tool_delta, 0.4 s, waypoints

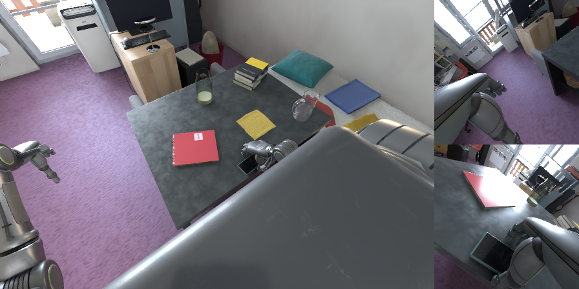R 175 816 460, -1 100 2, -63 -2 78, 85, tips 18 4 148, 25 107 149, 5 107 149, -15 108 145, -33 109 129. L -608 610 324, 0 100 0, 58 0 -81, 114, tips 18 13 147, 25 -124 148, 5 -124 149, -15 -125 145, -33 -123 122. Camera 1593, 0 82 57, 100 0 0

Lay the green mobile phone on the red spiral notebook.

R500478499500500500501t501500500i500500500m500500500r500500500l500501500 L500500500500500500500
